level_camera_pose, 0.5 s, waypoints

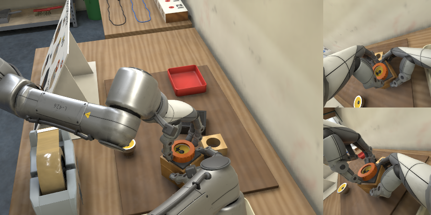R 28 618 586, -61 50 61, 71 0 71, 66, tips 12 10 134, 25 91 135, 7 92 135, -11 92 131. L 18 569 595, 0 100 1, -70 0 -71, 55, tips 13 -15 134, 26 -86 135, 6 -86 136, -11 -47 61. Base. Camera 668, -3 61 79, 100 5 0
R507655396439550561571500571066t500500500i500500500m500500500r500500500 L505642399500600501430500429055t500500500i500500500m500500500r500500500 B500500500

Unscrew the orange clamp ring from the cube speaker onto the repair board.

R507655396439550561571500571051t503545489i498474496m499486498r500493499 L505642399499600501400499495074t499509500i500489500m501488500r500501506
